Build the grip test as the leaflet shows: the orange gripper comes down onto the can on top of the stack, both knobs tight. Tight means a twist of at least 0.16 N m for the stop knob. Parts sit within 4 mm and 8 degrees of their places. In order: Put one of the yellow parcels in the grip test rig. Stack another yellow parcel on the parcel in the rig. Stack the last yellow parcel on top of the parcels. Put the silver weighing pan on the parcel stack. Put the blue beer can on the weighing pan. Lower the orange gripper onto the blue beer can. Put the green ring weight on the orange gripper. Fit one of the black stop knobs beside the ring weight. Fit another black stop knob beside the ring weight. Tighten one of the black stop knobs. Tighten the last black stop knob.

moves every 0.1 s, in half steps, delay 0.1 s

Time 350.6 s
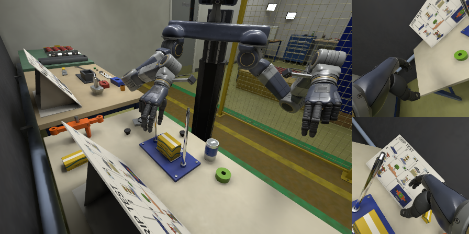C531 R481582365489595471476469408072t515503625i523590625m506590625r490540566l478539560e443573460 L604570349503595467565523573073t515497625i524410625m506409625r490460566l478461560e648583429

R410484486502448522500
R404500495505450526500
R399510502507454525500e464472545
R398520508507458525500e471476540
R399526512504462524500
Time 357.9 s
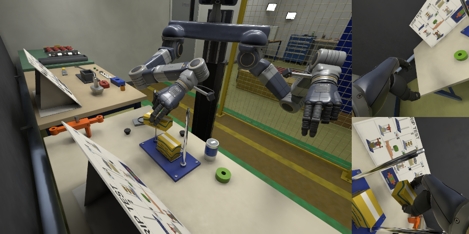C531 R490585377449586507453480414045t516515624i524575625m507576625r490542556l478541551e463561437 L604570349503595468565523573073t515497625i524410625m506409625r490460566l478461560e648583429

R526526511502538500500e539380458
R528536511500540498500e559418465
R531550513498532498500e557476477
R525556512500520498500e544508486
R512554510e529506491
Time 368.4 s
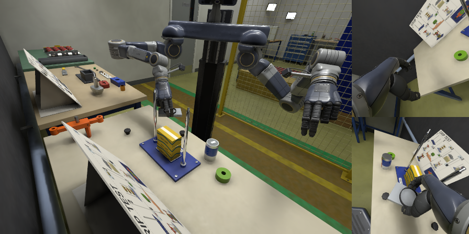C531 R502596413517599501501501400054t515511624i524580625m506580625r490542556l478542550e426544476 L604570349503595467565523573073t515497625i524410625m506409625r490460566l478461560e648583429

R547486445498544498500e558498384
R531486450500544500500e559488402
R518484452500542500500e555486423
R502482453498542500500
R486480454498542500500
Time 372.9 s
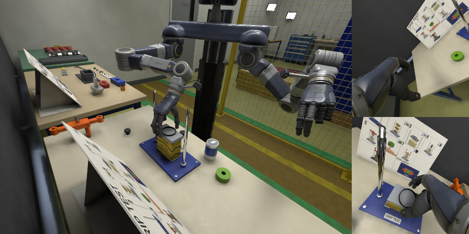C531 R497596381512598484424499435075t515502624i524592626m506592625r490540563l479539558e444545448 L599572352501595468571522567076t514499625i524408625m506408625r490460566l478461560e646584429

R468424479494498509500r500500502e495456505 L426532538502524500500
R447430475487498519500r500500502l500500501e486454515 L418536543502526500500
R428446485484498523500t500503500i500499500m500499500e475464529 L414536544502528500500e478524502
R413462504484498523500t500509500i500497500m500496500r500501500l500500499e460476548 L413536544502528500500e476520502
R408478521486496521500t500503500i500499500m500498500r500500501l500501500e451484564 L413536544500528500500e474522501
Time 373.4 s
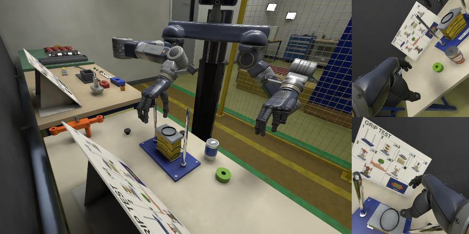C531 R480579376496596474427479435071t515505624i524591625m506591625r490540565l479539559e438534454 L577583363494595470585520548077t515499625i524407625m506408625r490460566l478461560e640591430

R406488533491496518500t500498500i500499500e450486574 L413536544500528498500
R408496541496496513500m500501500l500500501e450492584 L414536544498526498500
R409500545500498510500e459496585 L414536544497524496500
R411504549503498508500e465494588 L418538543497522494500
R412506551505498507500e470496591 L424540540495518495500
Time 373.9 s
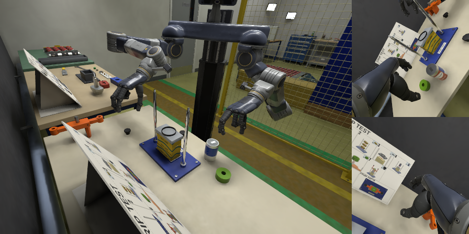C531 R454578387485595471433469433071t515503624i524590625m506590625r490540566l478539560e426531478 L553593375491595470595518526077t515499625i524407625m506408625r490460566l478461560e633597428

R414508550505498505500e476496594 L441540531497512496500
R414510550505498505500e483498595 L463538521500506500500
R413508548505498505500e491500587 L483526509
R413510548505498505500e497502584 L496510503
R414512550505498505500e503500581 L502502502
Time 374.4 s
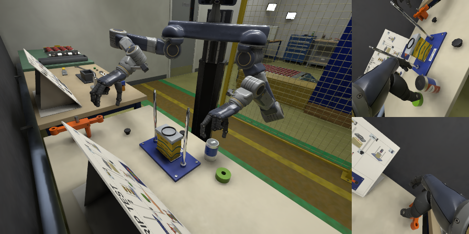C531 R430581401481595475436469430072t515503624i524590625m506590625r490540566l478539560e423531503 L543601379490595469597517520077t515499625i524407625m506408625r490460566l478461560e628601430

R414512550503498506500e506500580 L502500502500502500500
R417512548503498506500e509502572
R423512545501498506500e511504561
R436508538499498506500e511504551
R452506529499498506500e509504537
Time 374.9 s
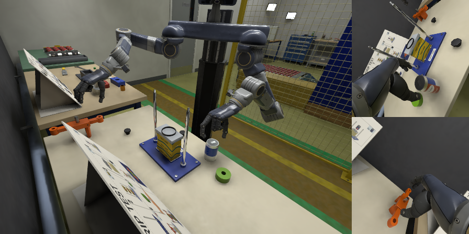C531 R408585413477594477439467428072t515503624i524590625m506590625r490540566l478539560e425531522 L543602379490595470597517519077t515499625i524407625m506408625r490460566l478461560e628600430

R473504517e505502517
R489500508
hold
R502498502
hold
hold
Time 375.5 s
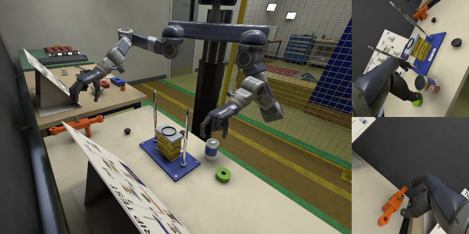C531 R404585415475594477440466427072t515503624i524590625m506590625r490540566l478539560e426531524 L543602379490595470597517519077t515499625i524407625m506408625r490460566l478461560e628601430

hold
R504498499 L504500499
hold
hold
hold
L502516502500498500500
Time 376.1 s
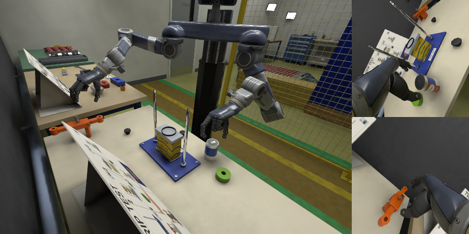C531 R404585415475594477440466427072t515503624i524590625m506590625r490540566l478539560e426532524 L543602379490595470597517519077t515499625i524407625m506408625r490460566l478461560e628601430

L502534502
L500548502
L502556502498498500500t500497500i500503500m500502500
L502548502t501495500m500503500l501500499
L500534502t500498500m500502500l501500500
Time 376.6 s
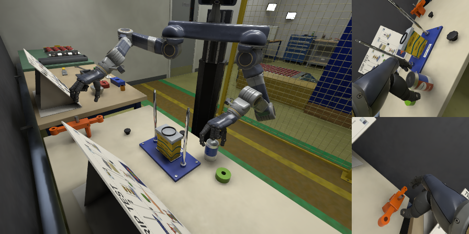C531 R404585415475594477440466427072t515503624i524590625m506590625r490540566l478539560e426532524 L544614379490595469596517521072t515497625i524410625m506409625r490460566l479461560e625607442

L502518502t500495500i500504500m500504500l500500499
Lt500501500i500501500m500500501l500501500
Lt500501500i500499500m500499500l500501500
L500498502t500497500i500504500m500504500l500500501
Lt500490500i500512500m500512500l500499500
Lt500489500i500512500m500512500
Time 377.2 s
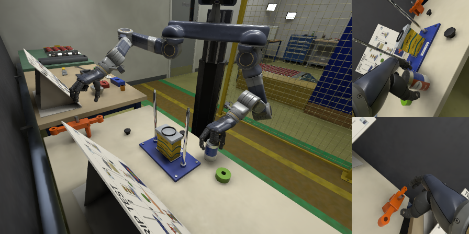C531 R404585415475594477440466427072t515503624i524590625m506590625r490540566l478539560e426532524 L543616379490595469596517521065t515493625i524414625m506413625r490460566l479461560e624608444

Lt500490500i500512500m500512500
Lt500490500i500505500m500505500
Lt500499500i500501500m500501500
Lt501489498i499504499m500505498r500500498l500500498
Lt502481496i499509498m500510497r500500497
Lt502478496i499511498m500511497r500500497l501500497
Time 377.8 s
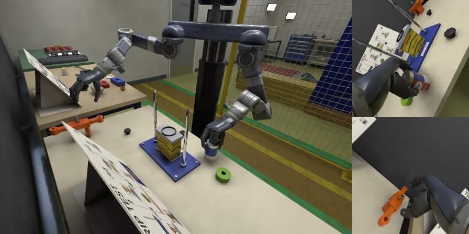C531 R404585415475594477440466427072t515503624i524590625m506590625r490540566l478539560e426532524 L543616379490595469596517521046t515485625i524424625m506423625r490460565l478461558e624608444

L502498502t502476495i499513498m500513497r500500497
L502494502r500500497l501499498
L500478502500500502500r500500497l501499498
L496458503r500500497l500500498
L487436504500502500500l500500498
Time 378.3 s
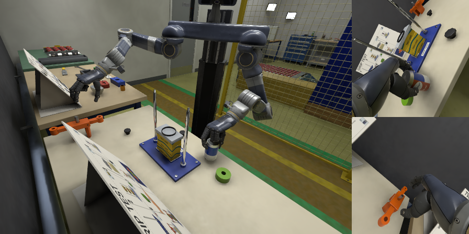C531 R404585415475594477440466427072t515503624i524590625m506590625r490540566l478539560e426532524 L543613379490595469596517521044t515485624i524426625m506425625r490460560l479460555e625606440

L471416507500504500500r500499497l500500498
L453410509500506500500
L439414511500508500500l500499498
L427422513500510500500e462434391
L419430513498512502500r499499499e450432403
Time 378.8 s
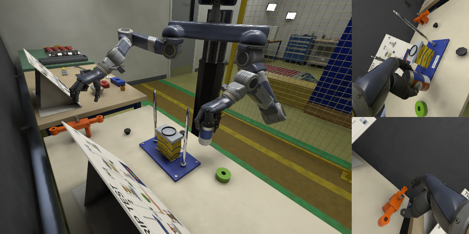C531 R404585415475594477440466427072t515503624i524590625m506590625r490540566l478539560e426531524 L531591381489595470597516516044t515485625i524426625m506425625r491459557l479459552e620591411

L412440508498514502500
L407450505500516502500
L406468499500516502500r500498499l500499500
L412486496498512502500
L436504497498508500500
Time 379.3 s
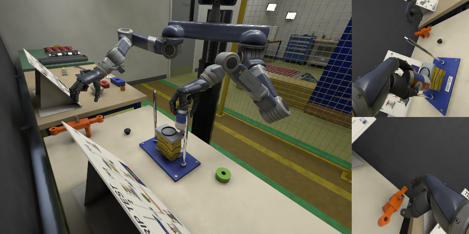C531 R404585415475594477440466427072t515503624i524590625m506590625r490540566l478539560e426531524 L505579382485595472599517502044t515485625i524426625m506425625r490457556l478458551e600578395

L465518498498504500500
L487516498
hold
hold
L502498502
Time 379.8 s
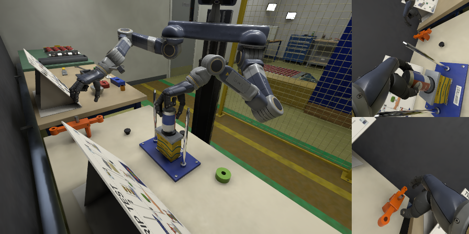C531 R404585415475594477440466427072t515503624i524590625m506590625r490540566l478539560e426531524 L498581382484595472599517500044t515485625i524426625m506425625r490457555l478458551e597578395

hold
L502502502500502500500
L504504499502502498500
L504506499
L504506501
L504508501
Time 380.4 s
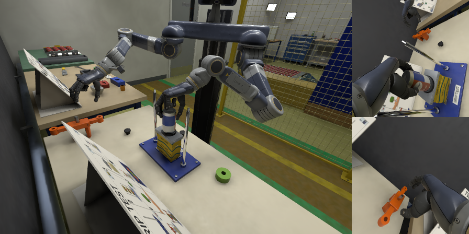C531 R404585415475594477440466427072t515503624i524590625m506590625r490540566l478539560e426531524 L498583382485595473599516499044t515485625i524426625m506425625r490457555l478458551e597579395

L502508502
L502508502
L502506502
hold
hold
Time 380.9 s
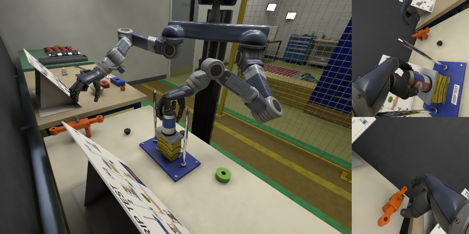C531 R404585415475594477440466427072t515503624i524590625m506590625r490540566l478539560e426531524 L498585382484595473599516499045t515485625i524426626m506425625r490457555l478458551e598580396

L504500501t501481497i499509499m500509498
Lt500494499i500503499m500503499
Lt500501500i500499500m500499500
Lt500502500i500498500m500498500
L502500500t500503500i500497500m500497500
Lt500504500i500496500m500496500
Lt500506500i499492500m500493500r500502504l501502503
Lt500503500l500501503
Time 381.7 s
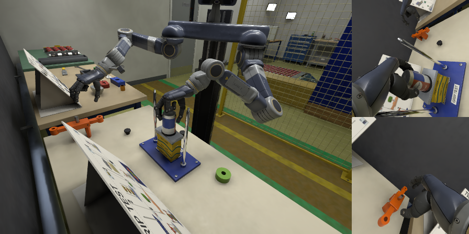C531 R404585415475594477440466427072t515503624i524590625m506590625r490540566l478539560e426532524 L498585382485595473599516499057t515490625i524419626m506418626r490457556l478458552e598580396

Lr500502507l500501504
Lr500500504l500501502
R502498502498504500500t500501500 L502496502t500503500i500496500m500496500r500500502l500500502
R500500498499524496500t500506500i500498500m500497500r500500499l500500499 L504478501t500505500i500495500m500494500r500500502l500500502e500480490
R497500494498544490500t500501500i500501500m500499500r499500500l501500500 L511458502
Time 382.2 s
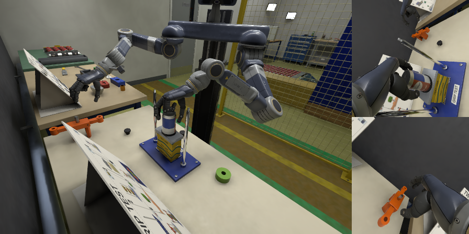C531 R403586415475595479431467436067t515506624i524589625m506589625r490540566l478539559e425533522 L498582382485595473599516499069t515495625i524411626m506411626r490459563l478460557e598578395

R494502491496554489500i500499500 L530440499502496500500i500498500r500500502l500500502
R492502491496556489500e486510425 L552430495502492502500r500500502
R493502493494556489500i500499500e490508425 L577438488503484506500l501500501
R493500493492556489500e495510426 L597456484506476509500l501501502
R493502493492556489500e497514429 L606476479508470513500l501501501
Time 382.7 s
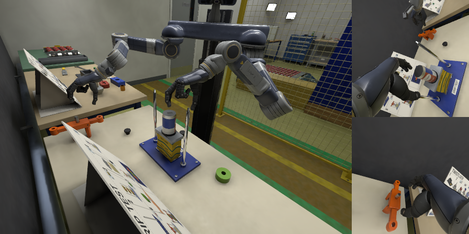C531 R401587413477596486406474478069t515505624i524589625m506589625r490540566l479539560e422537504 L514568379484595473597520511072t515496624i524410626m506409626r490459566l478460559e607574394

R492502491490554492500e501516429 L607488472506466513500
R492504491491554494500e505514428 L605494465506464511500
R491504494491556494500e508516430 L602498459506460509500
R490502492489556496500e510516433 L597502454503458508500
R490504492487554496500 L596502448503458506500
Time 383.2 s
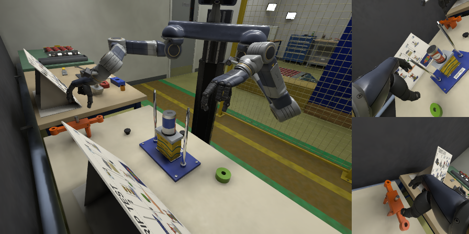C531 R398588411476596488407481531069t515505624i524589625m506589625r490540566l479539560e423541486 L542567368483595472584528546072t515497624i524410626m506409626r490459566l479461559e624583405

R488506492487554498500 L592504445503460504500
R486506490488556500500 L589506441502460502500
R486510488486554503500e523514437 L589508439500462500500e525504526
R486514488486552503500e526512442 L586508438500462500500e522500522
R488524492490538502500e522516455 L582508438500464502500e515504518
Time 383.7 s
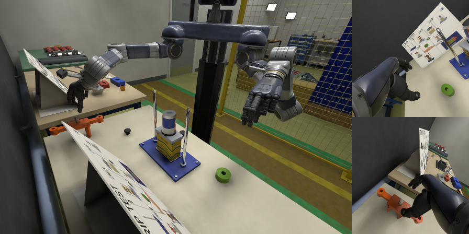C531 R394591407471595490436488576069t515505624i524589625m506589625r490540566l479539560e429546470 L567569351492595469561529574072t515497624i524410626m506409626r490459566l479461559e631585413

R491530497496520501500 L573508444499466504500e510506512
R496518499498508502500 L557504457499468504500
R500506500 L539502470497474505500
R500500502 L520500486496484503500
hold
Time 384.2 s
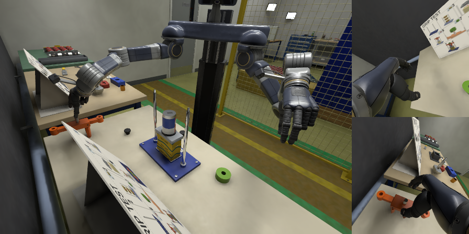C531 R392595407469595491443489582069t515505624i524589625m506589625r490540566l479539560e431548466 L581570340496594467539532587072t515497624i524410626m506409626r490459566l479461559e632587415

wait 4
L498498502
hold
hold
hold
R501518504
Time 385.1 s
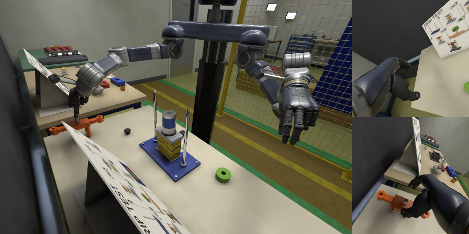C531 R392595407469595491443489582069t515505624i524589625m506589625r490540566l479539560e431548466 L580570340497594467538532587072t515497624i524410626m506409626r490459566l479461559e632587415

R501542504
R498560502498500498500
R500568502t500503500i500497500m500497500
R500558502t500507500r500500499l500500499e508522499
R500540502t500503500m500497500r501500500l500500499
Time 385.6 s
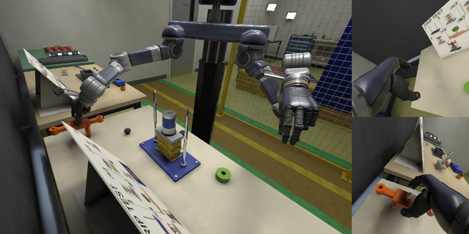C531 R392611407470595490443490582062t515509624i524586625m506587625r490540566l479539559e432556466 L580570340497594467538532587072t515497624i524410626m506409626r490459566l479461559e632587415

R500518502t500509500i500491500m500490500l500499500
Rt500511500i500488500m500488500l500500501
Rt500511500i500488500m500488500
Rt500501500i500488500m500488500
Rt500506499i499497499m500497499l500500499
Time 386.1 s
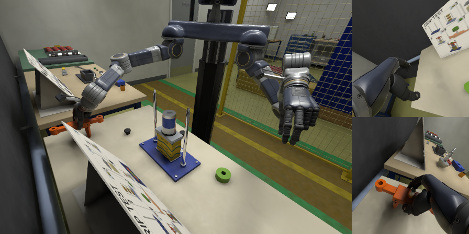C531 R392613407469595490443490582044t515515625i524575626m506575626r491540566l479539560e432557466 L580570340497594467538532587072t515497624i524410626m506409626r490459566l479461559e632587415

R502500502t501521496i499493498m500493497r499500497l501500497
Rt503536490i498489497m499490495
Rt503535490i499486497m499487495r500500497l501500497
Rt503535490i498482496m499483495r500500497l501500497
R500492502
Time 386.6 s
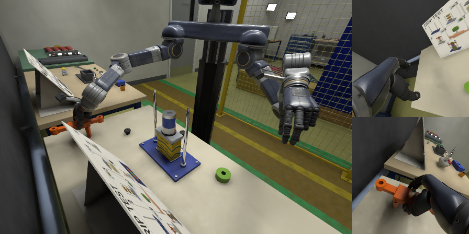C531 R392613407470595490443490582042t515518624i523575625m506575625r490540562l479539555e432557466 L580570340497594467538532587072t515497624i524410626m506409626r490459566l479461559e632587415

R506478501r500500497l500500498
R516462497500498500500i499482496r500500497l500500498
R537444489500492500500
R558430483500486500500r500501498l500501498
R573428479500480500500
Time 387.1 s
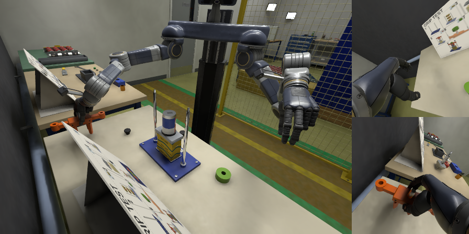C531 R400602404470595488438491578042t515517624i524574625m506574625r490540558l479539553e431553466 L580570340497594467538532587072t515497624i524410626m506409626r490459566l479461559e632587415

R579432477500472500500e499466492
R583436475500468500500r500501499l500501499e500460490
R585440474500466500500e502446489
R589442474500462500500e507426484 Le498498500
R589442474500460500500r499501499l500501499e512412486
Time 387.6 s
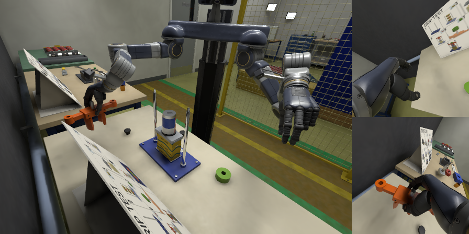C531 R423585396475595479417490555042t515517624i524574625m506574625r490541557l478541551e432539464 L580570340497594467538532587072t515497624i524410626m506409626r490459566l479461559e632587415

R585444476500458500500e518406489
R583444477500458498500e523408492
R580448481500458498500t502535489r500502499e520434496
R576450482500456498500e514462497
R576454482500456500500e509484494
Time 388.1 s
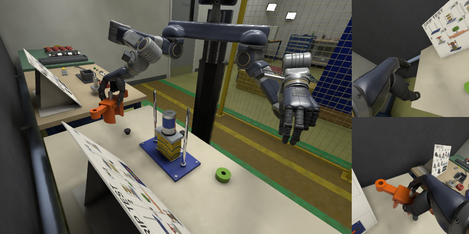C531 R446571389486595471402490518042t514517624i524574625m506574625r490543556l478542550e436519462 L581570340496594467538532587072t515497624i524410626m506409626r490459566l479461559e632587415

R576454482500456500500
R574458484500456500500e505498493
R575458488500458498500
R579462490500458498500e508506486
R582464491500456500500
